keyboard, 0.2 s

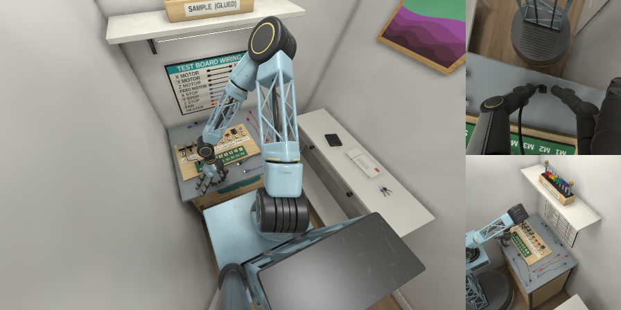R -85 865 367, 17 96 -23, -83 1 -56, 29, tips 0 -27 176, 30 123 158, 0 25 178, -30 125 157. Base. Camera 900, 0 84 54, 100 0 0

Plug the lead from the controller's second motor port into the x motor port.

> x7 thumb 0 3 0 index 0 -1 -1 middle 0 -2 1 ring 0 1 0
